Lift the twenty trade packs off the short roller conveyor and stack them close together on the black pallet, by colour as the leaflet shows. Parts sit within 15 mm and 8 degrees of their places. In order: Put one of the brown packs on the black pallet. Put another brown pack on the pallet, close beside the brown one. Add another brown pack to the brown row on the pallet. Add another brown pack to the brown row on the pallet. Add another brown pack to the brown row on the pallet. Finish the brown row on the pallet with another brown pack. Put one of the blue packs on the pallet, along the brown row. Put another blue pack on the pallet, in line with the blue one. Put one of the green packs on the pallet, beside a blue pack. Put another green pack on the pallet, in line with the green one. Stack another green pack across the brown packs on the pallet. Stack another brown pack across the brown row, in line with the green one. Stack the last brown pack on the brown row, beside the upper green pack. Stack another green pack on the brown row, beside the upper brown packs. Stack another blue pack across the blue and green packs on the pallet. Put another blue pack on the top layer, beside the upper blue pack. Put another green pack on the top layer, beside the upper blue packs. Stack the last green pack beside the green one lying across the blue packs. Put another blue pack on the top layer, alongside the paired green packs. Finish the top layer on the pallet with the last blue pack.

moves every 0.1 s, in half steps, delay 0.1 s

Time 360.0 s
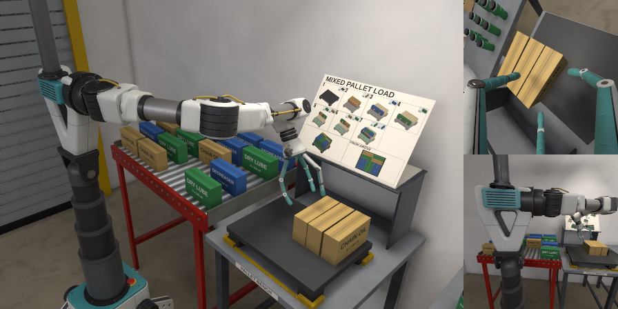C527 R564675519531588464441547565117t500443699i560535699m442534699e489588475

R439490575528488530500i498499500m501500500
R437496577530488531500t500508500i490495501m508495501
R436498579533488529500t500500501i498499500m502498500
R436498581533486529500t500498500i496498500m504497500
R436500581529484527500i499499499
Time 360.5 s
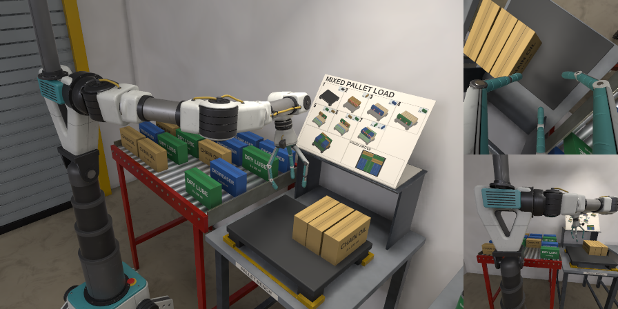C527 R550675537513598488427518566103t500444700i552530700m450529700e489589475

R433500584524478521500e508500512
R430500590519472516500e510500520
R425500595512464511500e514496530
R422500598505458505500
R422502598502456502500
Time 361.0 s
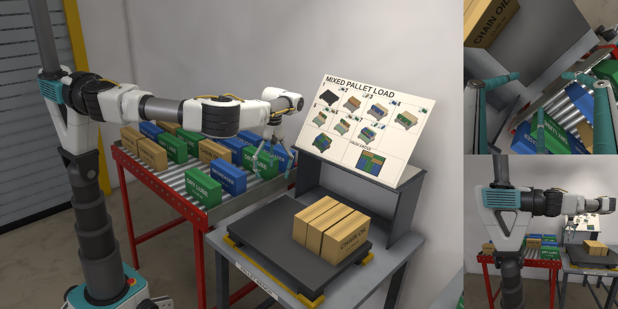C527 R535676558502600501413501549103t500442699i550529699m450529700e491588480

R422502598500456500500
R422502598500456500500
R422502598500454500500
R422502598500454500500
R422502598500454500500e517496575
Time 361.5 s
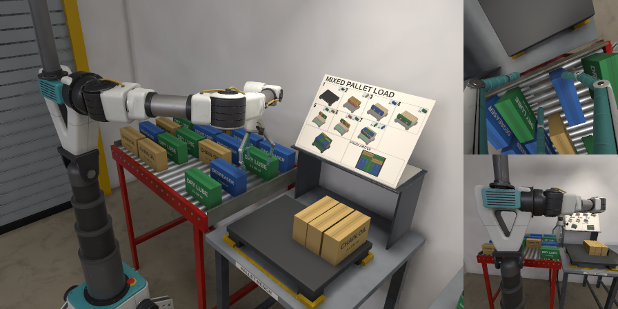C527 R518677580501600501401501517103t500442699i550529699m450529700e495588494

R423500596500454500500e514492579
R423500596500454500500
R423502596500454500500
R422502598500456500500
R422502598500456500500
